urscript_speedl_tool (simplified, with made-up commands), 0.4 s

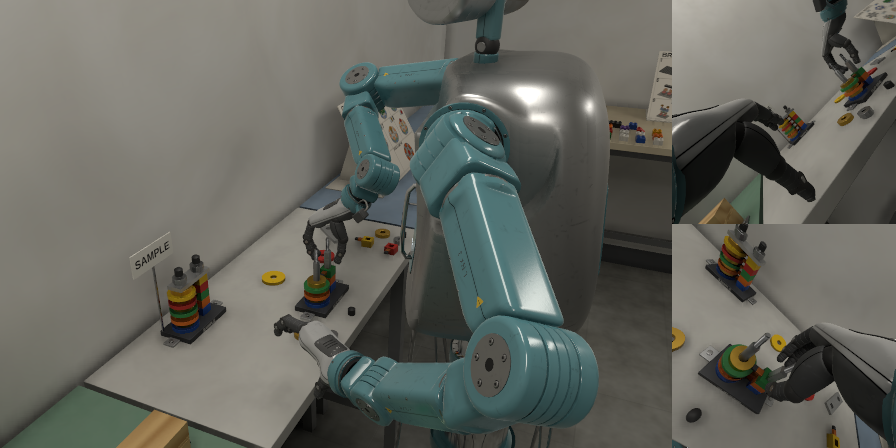R -21 614 1112, 0 100 1, -91 0 42, 36, tips 16 21 125, 21 72 125, 4 73 125. L -57 628 782, -41 77 49, 49 64 -59, 96, tips 15 12 123, 21 -106 124, 4 -106 125. Base. Camera 710, 0 44 90, 100 0 0

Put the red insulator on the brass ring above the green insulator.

right: speedl(in_tool([-0.033, 0.015, -0.145, 0.00, 0.00, -0.02]), a=5)
right: rq_move(158)
right: set_thumb([0.000, 0.000, 0.000])
right: set_index([0.000, 0.003, 0.000])
right: set_middle([0.000, 0.000, 0.000])
left: speedl(in_tool([0.000, 0.000, 0.000, 0.00, 0.00, 0.00]), a=5)
left: rq_move(0)
left: set_thumb([0.000, 0.000, 0.000])
left: set_index([0.000, 0.000, 0.000])
left: set_middle([0.000, 0.000, 0.000])
set_base([0.000, 0.000, 0.000])
